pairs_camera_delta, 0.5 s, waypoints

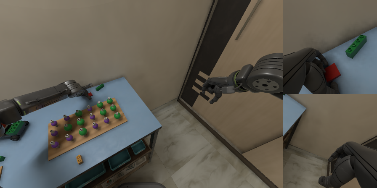R 270 9 439, 1 70 72, -17 -70 69, 26, tips 13 13 105, 13 66 105, 5 37 62, -8 33 56, -18 33 50. L -349 10 726, 21 56 80, 59 58 -56, 28, tips 13 -11 91, 13 -67 92, 6 -36 62, -9 -34 56, -18 -33 50. Base. Head 0 46. Camera 527, 0 -70 -72

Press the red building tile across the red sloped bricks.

R: position x=+0 y=+0 z=+0 grip=-1 thumb thumb_x=+0 thumb_y=+0 thumb_z=+0 index index_x=+0 index_y=-1 index_z=+0 middle middle_x=-1 middle_y=+0 middle_z=+0 ring ring_x=+0 ring_y=+0 ring_z=-1 little little_x=+0 little_y=+0 little_z=-1 | L: position x=+0 y=+1 z=+1 rotation rx=-0.1 ry=-0.1 rz=+0.0 grip=-9 thumb thumb_x=+1 thumb_y=-6 thumb_z=+0 index index_x=+1 index_y=+8 index_z=+0 middle middle_x=+0 middle_y=+0 middle_z=+0 ring ring_x=+0 ring_y=+0 ring_z=+0 little little_x=+1 little_y=+0 little_z=+0
